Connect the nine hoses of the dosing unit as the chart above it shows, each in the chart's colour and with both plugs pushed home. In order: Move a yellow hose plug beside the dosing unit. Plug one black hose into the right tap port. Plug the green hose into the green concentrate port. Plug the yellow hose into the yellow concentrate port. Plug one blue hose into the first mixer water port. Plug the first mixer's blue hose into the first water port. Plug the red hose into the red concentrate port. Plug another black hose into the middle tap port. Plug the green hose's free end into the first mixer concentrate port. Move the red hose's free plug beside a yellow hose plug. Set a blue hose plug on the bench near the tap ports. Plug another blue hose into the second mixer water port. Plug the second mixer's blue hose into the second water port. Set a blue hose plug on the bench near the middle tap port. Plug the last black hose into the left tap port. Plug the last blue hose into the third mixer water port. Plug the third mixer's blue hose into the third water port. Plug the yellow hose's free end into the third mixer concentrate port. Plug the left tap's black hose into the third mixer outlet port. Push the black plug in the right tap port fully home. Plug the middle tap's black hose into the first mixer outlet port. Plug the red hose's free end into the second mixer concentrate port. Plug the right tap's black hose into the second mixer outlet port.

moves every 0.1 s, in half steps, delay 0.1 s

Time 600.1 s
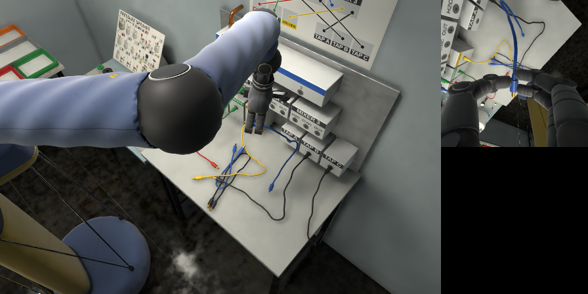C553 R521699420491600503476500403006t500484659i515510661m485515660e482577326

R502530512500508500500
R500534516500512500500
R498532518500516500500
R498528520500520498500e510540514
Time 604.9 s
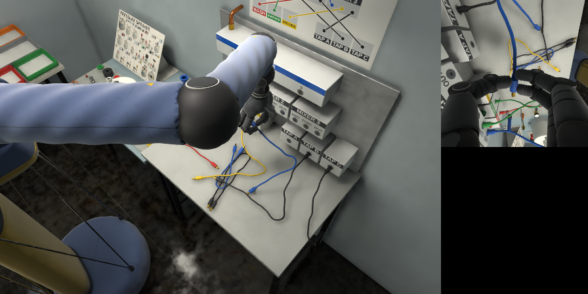C553 R523727441495600508415500447006t500484659i515510661m485515660e488597342

R516534484500508498500e502518504
R518534486500508498500
R518532486500508498500
R518534484500508500500
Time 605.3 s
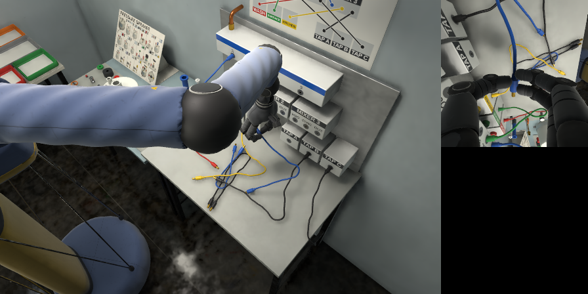C553 R527735438495600508412500452006t500484659i515510661m485515660e489601343

R518534484500508500500
R518534486500508498500
R516534486500508498500
R516534486500506498500
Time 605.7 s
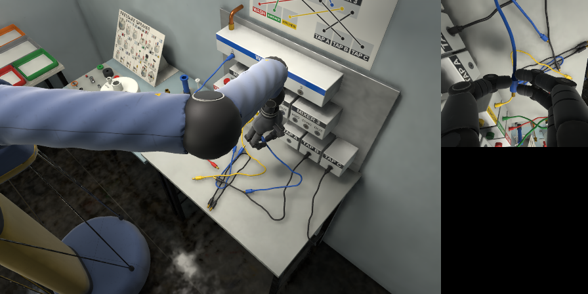C553 R532743435496600508410499457006t500484659i515510661m485515660e489606343

R516534486500506498500
R516534486500506498500
R514534486500506500500
R512536484500504500500
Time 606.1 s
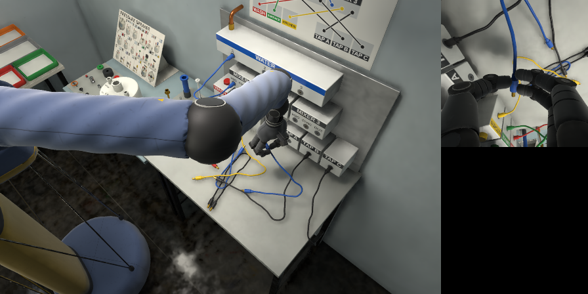C553 R536751432496600508408500461006t500484659i515510661m485515660e489610343

R512536486502504498500e502522510
R514534486502506498500
R512534486
R512534486500504500500
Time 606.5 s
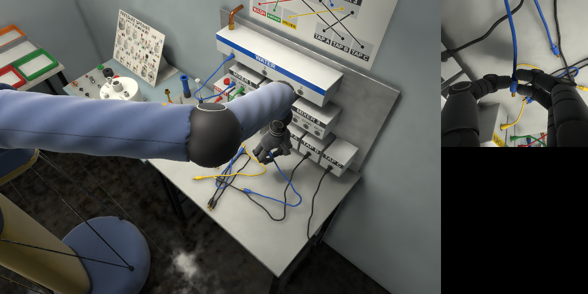C553 R539760429496600509407500464006t500484659i515510661m485515660e489614344

R512538486500506498500
R512534486
R510528486500504498500
R506518490
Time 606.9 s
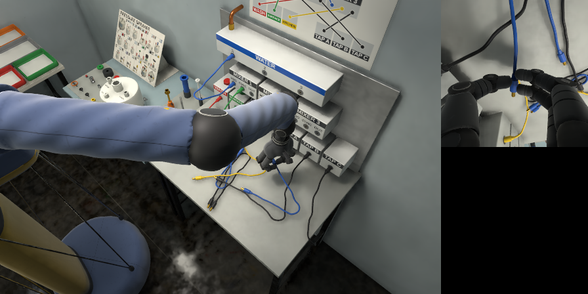C553 R542768426497600509406500467006t500484659i515510661m485515660e489619346

R502508496
hold
R496496500
hold
hold
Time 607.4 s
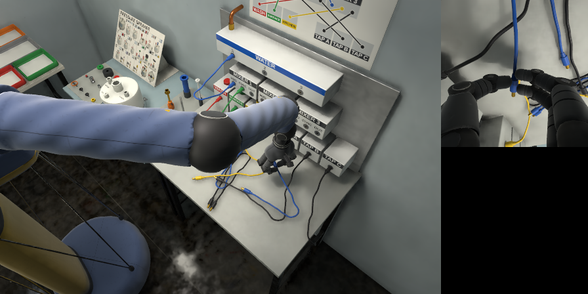C553 R543770425497600509405500468006t500484659i515510661m485515660e489621346

R498504498
R500512496500502500500
R502520494
R502524494500504500500
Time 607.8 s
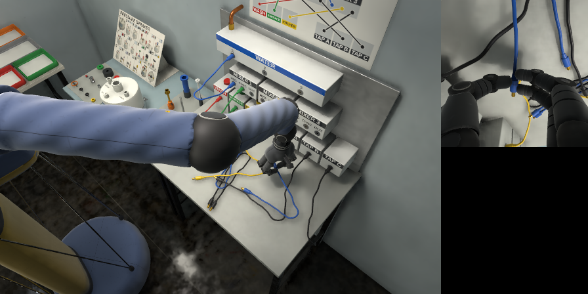C553 R543772424497600509405500469006t500484659i515510661m485515660e489622346

R500528494
R498532494500504500500
R502532492
R502530492500504498500
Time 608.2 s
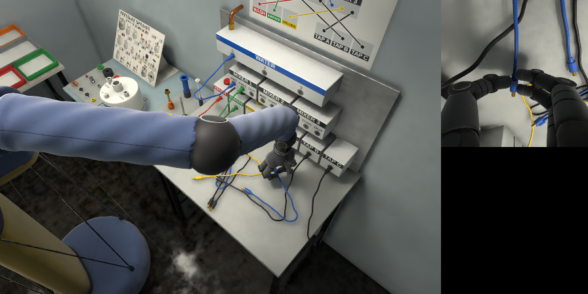C553 R544780423497600509404500471006t500484659i515510661m485515660e488627348

R500532494
R500530498500502500500
R498524498
R496516498
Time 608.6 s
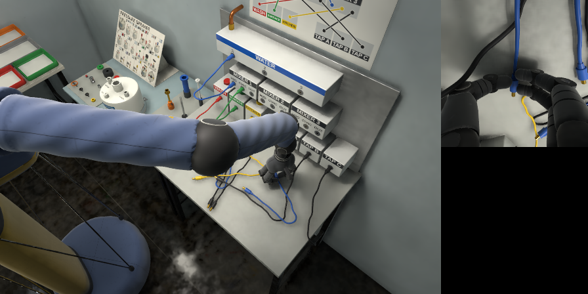C553 R545787422497600508404499473006t500484659i515510661m485515660e488632350

R496506500
hold
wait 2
Rt500507496i500494497
Rt500502498i500501498m500500499
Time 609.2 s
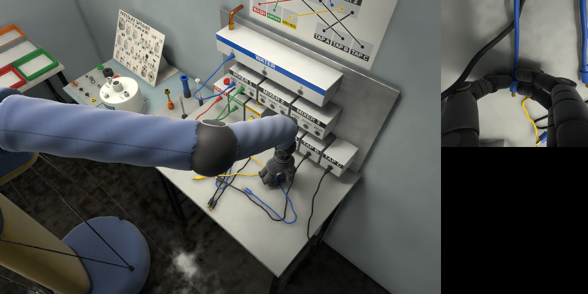C553 R545789422497600509404500473006t500484659i515510660m485515660e487634351

Rt500495499i500509499m500505500
Rt500493500i500511500m500507500
Rt500492501i500511501m500507501
Rt500496501i500506501m500504501
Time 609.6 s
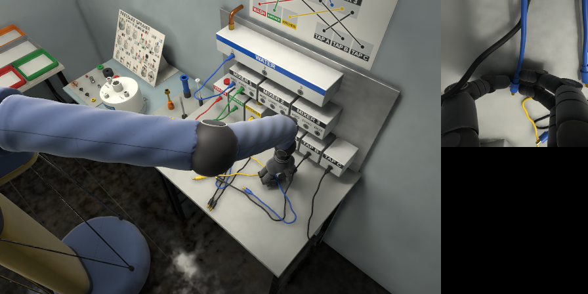C553 R545789422497600509404500473017t500479658i515518660m485519660e487634351

Ri500502500m500501500
hold
hold
hold
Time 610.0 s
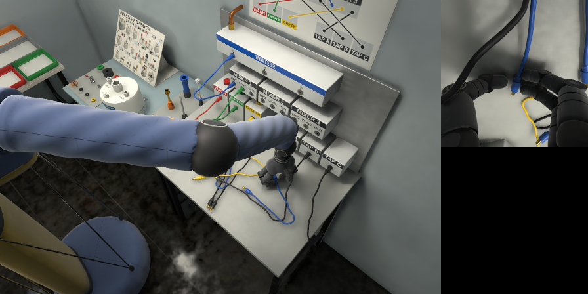C553 R545789422497600509404500473023t500476659i515522660m485522660e487634351

hold
R496494500
R496490500e500498512
R496484500
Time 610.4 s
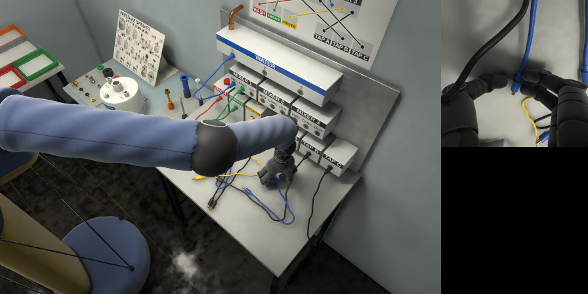C553 R545789421497600509404500473023t500476659i515522660m485521660e487634351

R498478500
R498474498
R500476500
R498486500
